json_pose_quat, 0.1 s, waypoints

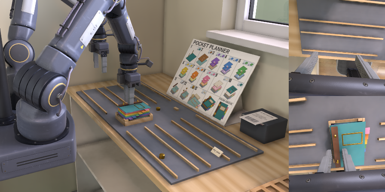R 437 30 84, -1 0 -100, 1 -100 0, 23. L 413 280 160, -1 0 -100, 1 -100 0, 85. Base. Camera -88 -1059 552, 45 82 -35, 88 -48 1
{"right": {"position": [0.437, 0.030, 0.084], "rotation": [0.001, -1.000, -0.003, 0.003], "gripper": 0.023}, "left": {"position": [0.413, 0.280, 0.160], "rotation": [0.002, 1.000, 0.003, -0.003], "gripper": 0.085}, "base": [0.000, 0.000, 0.000]}

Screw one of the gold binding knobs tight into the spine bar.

{"right": {"position": [0.434, 0.018, 0.101], "rotation": [-0.002, -1.000, -0.001, 0.004], "gripper": 0.036}, "left": {"position": [0.414, 0.280, 0.160], "rotation": [0.002, 1.000, 0.003, -0.005]}}
